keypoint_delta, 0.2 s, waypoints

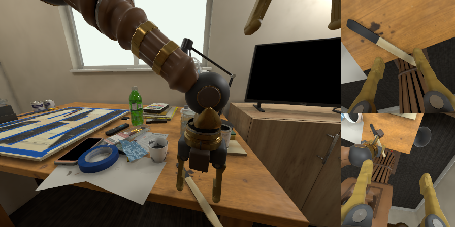R 185 -78 201, 0 100 0, 98 0 -19, 100. L 61 237 195, 0 100 0, 94 0 -34, 62. Camera 269, 0 30 95, 100 0 0

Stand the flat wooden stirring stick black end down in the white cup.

R500500500500500500500500500 L507499487497500516505500483
